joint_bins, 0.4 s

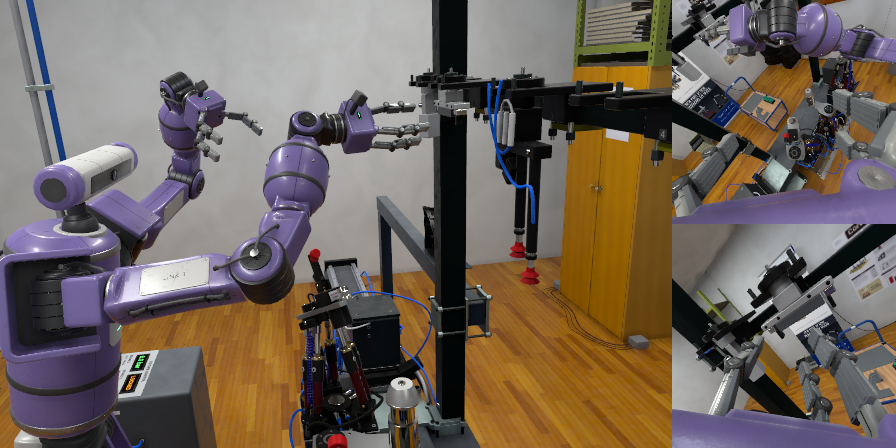R joints 100 33 -36 85 -161 68 98, 748 56 1589, 98 21 0, 14 -64 -76, 60. L joints 66 90 20 117 -63 92 12, 359 220 1554, 64 -54 -54, -72 -68 -17, 128. Torso joints 536. Camera 448 -1118 1718, 9 95 -29, 99 -12 -6

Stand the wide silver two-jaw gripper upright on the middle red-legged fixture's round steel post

137 154 109 141 130 146 237 120 129 128 128 128 128 128 128 255 128
